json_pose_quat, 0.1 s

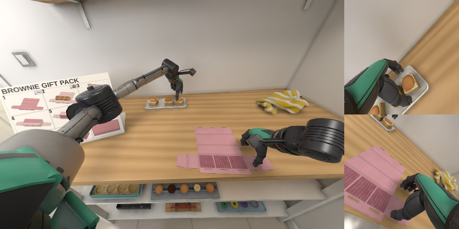R 483 -69 35, 1 1 -100, 91 43 1, 68, tips 16 4 125, 21 87 126, 4 88 125, -12 89 122, -27 88 110. L 725 326 74, -1 1 -100, -97 -23 0, 71, tips 15 -4 124, 23 -89 125, 6 -90 125, -10 -40 66, -22 -39 60. Base. Head 28 30. Camera 143 42 413, 69 41 -60, 46 -88 -7
{"right": {"position": [0.483, -0.069, 0.035], "rotation": [0.003, 0.536, 0.844, 0.006], "gripper": 0.068, "thumb": [0.016, 0.004, 0.125], "index": [0.021, 0.087, 0.126], "middle": [0.004, 0.088, 0.125], "ring": [-0.012, 0.089, 0.122], "little": [-0.027, 0.088, 0.110]}, "left": {"position": [0.725, 0.326, 0.074], "rotation": [0.003, -0.785, 0.619, 0.006], "gripper": 0.071, "thumb": [0.015, -0.004, 0.124], "index": [0.023, -0.089, 0.125], "middle": [0.006, -0.090, 0.125], "ring": [-0.010, -0.040, 0.066], "little": [-0.022, -0.039, 0.060]}, "base": [0.000, 0.000, 0.000], "head": [0.488, 0.525]}

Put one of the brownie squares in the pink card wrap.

{"right": {"position": [0.488, -0.082, 0.057], "rotation": [0.000, 0.540, 0.842, 0.002], "gripper": 0.059, "thumb": [0.015, 0.003, 0.125], "index": [0.021, 0.089, 0.126], "middle": [0.004, 0.089, 0.125], "little": [-0.028, 0.091, 0.108]}, "left": {"index": [0.023, -0.089, 0.126], "ring": [-0.010, -0.040, 0.065], "little": [-0.021, -0.039, 0.060]}, "head": [0.486, 0.524]}
